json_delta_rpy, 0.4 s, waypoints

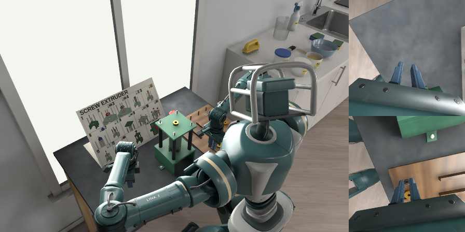R 296 -104 37, 1 0 -100, 100 0 1, 14. L 352 340 85, 1 0 -100, 84 -54 1, 22. Base. Camera -268 654 1090, 55 -49 -68, -65 -76 2

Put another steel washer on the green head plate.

{"right": {"position": {"x": 23.4, "y": 4.2, "z": 116.8}, "rotation": {"roll": 0.3, "pitch": 0.2, "yaw": -19.6}, "grip": 0.07}, "left": {"position": {"x": -0.1, "y": 0.0, "z": -0.1}}, "base": {"forward": 0.0, "left": 0.2, "turn_left": 0.0}}
